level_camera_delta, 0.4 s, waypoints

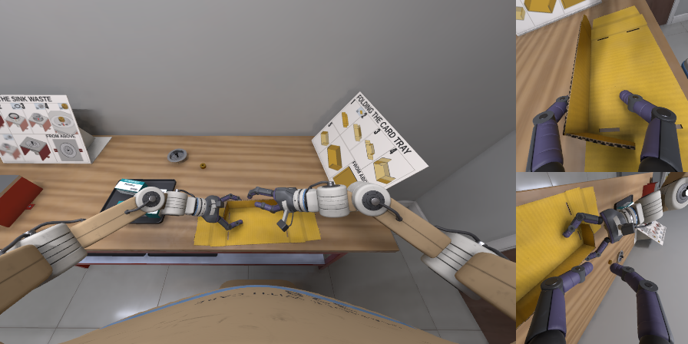R -9 495 277, -78 55 31, -51 -84 20, 25, tips 0 -22 146, 0 20 147. L -69 625 298, 77 61 17, 3 23 -97, 58, tips 0 35 144, 0 -40 147. Base. Head 0 52. Camera 649, 0 79 62, 100 0 0

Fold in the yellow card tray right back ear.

R578500549498489497601t500447499i500552500 L499508497501500502501t500507501i500506499 B500499500 E500499
